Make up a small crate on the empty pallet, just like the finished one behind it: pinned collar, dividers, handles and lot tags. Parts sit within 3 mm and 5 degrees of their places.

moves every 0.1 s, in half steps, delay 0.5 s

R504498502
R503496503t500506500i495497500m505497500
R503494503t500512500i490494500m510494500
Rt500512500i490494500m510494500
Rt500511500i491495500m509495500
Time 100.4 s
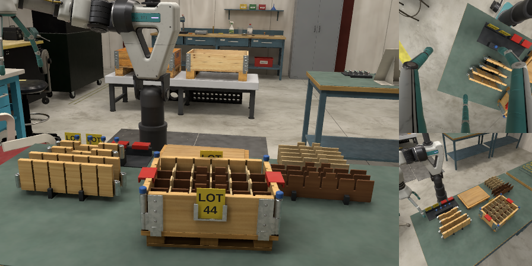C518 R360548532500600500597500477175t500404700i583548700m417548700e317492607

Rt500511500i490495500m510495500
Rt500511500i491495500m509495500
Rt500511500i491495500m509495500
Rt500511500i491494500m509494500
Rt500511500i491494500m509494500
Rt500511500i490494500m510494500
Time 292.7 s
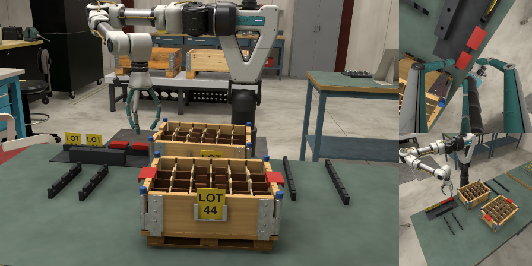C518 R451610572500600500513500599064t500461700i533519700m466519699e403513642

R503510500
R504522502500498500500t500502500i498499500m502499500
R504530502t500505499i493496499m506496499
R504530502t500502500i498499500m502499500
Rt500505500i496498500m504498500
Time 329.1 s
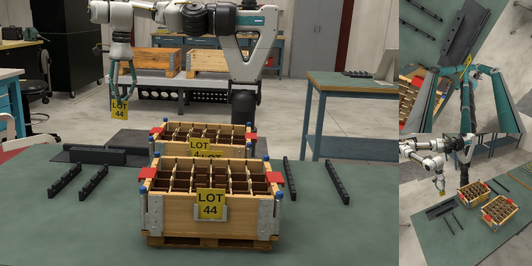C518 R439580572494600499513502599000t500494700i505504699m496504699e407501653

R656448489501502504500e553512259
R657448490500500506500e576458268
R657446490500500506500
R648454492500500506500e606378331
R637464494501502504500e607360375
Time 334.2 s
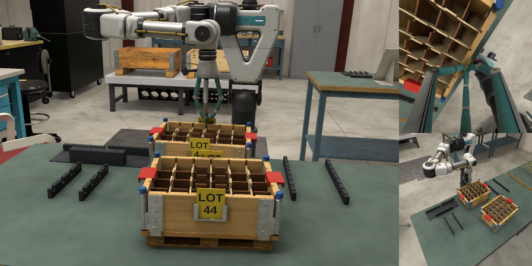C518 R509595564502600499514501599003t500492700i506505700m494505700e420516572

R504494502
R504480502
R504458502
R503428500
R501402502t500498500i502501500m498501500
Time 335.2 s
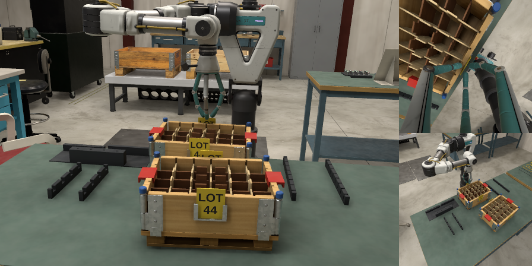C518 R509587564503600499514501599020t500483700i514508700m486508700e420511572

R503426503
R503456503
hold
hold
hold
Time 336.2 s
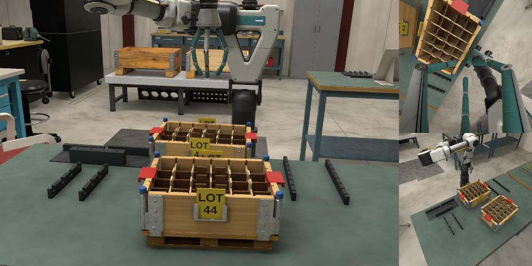C518 R509555564502600499514501599050t500468700i527516700m473516700e421495573

R504498502
hold
hold
hold
hold
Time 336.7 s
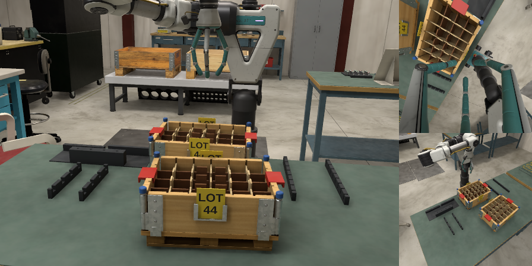C518 R509555564502600499514501599050t500468700i527516700m473516700e421495573

hold
hold
hold
hold
hold
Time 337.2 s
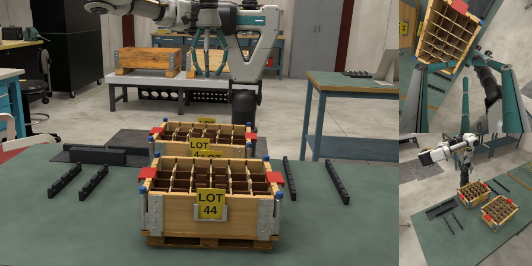C518 R509555564502600499514501599050t500468700i527516700m473516700e421495573

done
